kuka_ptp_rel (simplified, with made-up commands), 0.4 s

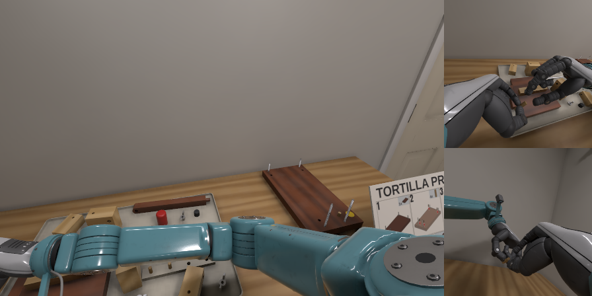R joints 57 18 -61 95 22 -18 52, 554 115 164, 27 77 -58, 63 31 71, 8, tips 15 30 124, 16 63 125, 6 44 75. L joints 64 27 -30 68 85 -88 15, 562 142 132, -50 -55 -66, -84 48 24, 0, tips 18 -36 106, 19 -53 108, 7 -45 63. Torso joints 292. Base. Head -44 29. Camera 139 -64 515, 63 -62 -48, -70 -71 0

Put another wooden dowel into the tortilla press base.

R: PTP_REL {A1 -0.41, A2 -2.71, A3 -0.29, A4 -3.54, A5 -1.05, A6 1.40, A7 -0.66}
L: PTP_REL {A1 -0.02, A2 0.01, A3 -0.01, A4 0.09, A5 -0.01, A6 0.01, A7 0.07}
